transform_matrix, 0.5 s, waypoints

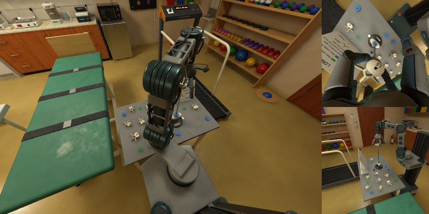R 432 -179 426, 0 0 -100, -1 100 0, 45, tips 0 -32 157, 97 0 156, 0 33 157, -97 0 156. Base. Head -22 52. Camera 9 136 858, 58 -23 -78, -37 -93 0
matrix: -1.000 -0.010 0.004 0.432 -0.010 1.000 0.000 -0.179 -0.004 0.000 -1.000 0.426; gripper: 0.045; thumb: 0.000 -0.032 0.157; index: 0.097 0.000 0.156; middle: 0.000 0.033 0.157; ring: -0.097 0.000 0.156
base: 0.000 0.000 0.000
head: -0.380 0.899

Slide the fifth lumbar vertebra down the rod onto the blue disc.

matrix: -1.000 -0.011 -0.001 0.435 -0.011 1.000 0.002 -0.179 0.001 0.002 -1.000 0.430; gripper: 0.031; thumb: 0.000 -0.021 0.153; index: 0.098 0.000 0.156; middle: 0.000 0.014 0.150
